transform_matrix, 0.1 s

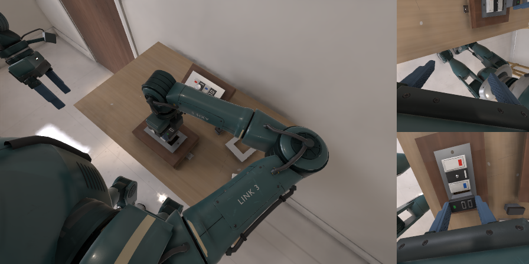R 352 -91 113, 1 0 -100, 97 -23 1, 49. L 290 230 189, -15 -48 -87, -57 -68 47, 110. Base. Camera 139 -267 647, 41 16 -90, 40 -92 2
right matrix: 0.228 0.974 0.007 0.352 0.974 -0.228 -0.004 -0.091 -0.002 0.008 -1.000 0.113; gripper: 0.049
left matrix: 0.808 -0.571 -0.145 0.290 -0.563 -0.675 -0.477 0.230 0.174 0.467 -0.867 0.189; gripper: 0.110
base: 0.000 0.000 0.000

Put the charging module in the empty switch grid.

right matrix: 0.254 0.967 0.006 0.349 0.967 -0.254 -0.002 -0.094 0.000 0.006 -1.000 0.103; gripper: 0.039
left matrix: 0.808 -0.572 -0.145 0.290 -0.563 -0.675 -0.476 0.229 0.174 0.466 -0.867 0.189
